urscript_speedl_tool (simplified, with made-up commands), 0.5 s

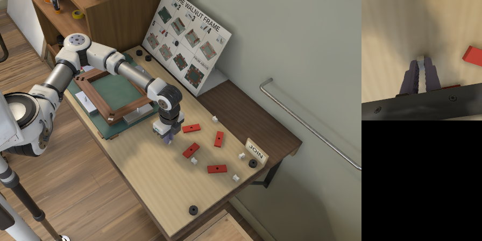R 0 988 699, 0 100 0, 69 0 72, 12. Base. Camera 1028, 4 78 62, 100 -5 0

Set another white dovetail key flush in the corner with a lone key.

speedl(in_tool([0.000, 0.000, -0.042, 0.00, 0.00, 0.00]), a=5)
rq_move(255)
set_base([0.000, 0.000, 0.000])
